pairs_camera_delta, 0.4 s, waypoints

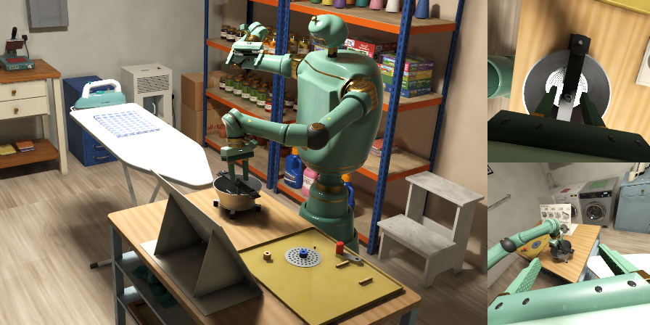R -7 -388 2228, -30 74 -60, -94 -11 34, 110. L -16 58 2016, 8 97 21, -84 18 -52, 44. Base. Camera 967, 4 -92 -39

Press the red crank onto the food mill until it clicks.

R: position x=+1 y=+0 z=+0 | L: position x=+114 y=+27 z=-95 rotation rx=-13.8 ry=+17.4 rz=+6.6 | base forward=+0 left=+0 turn_left=+0.0
